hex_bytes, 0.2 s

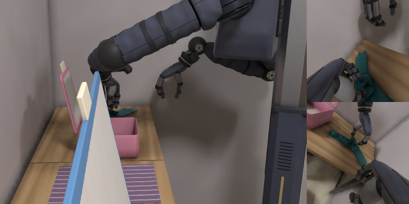R 71 426 1561, 1 100 1, -100 1 0, 38, tips 15 20 124, 21 73 125, 4 73 125, -12 74 121, -28 76 109. L -148 454 1484, 0 100 0, -23 0 -97, 31, tips 15 -24 124, 21 -69 125, 4 -70 125, -12 -70 122, -27 -72 110. Base. Camera 510, 0 28 96, 100 -1 0

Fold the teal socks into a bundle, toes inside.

8008008008008008009A78008008008008008008008008008008008008008008008047A37BA807809888ACD800800800800800800800800800800800800800800800800800800
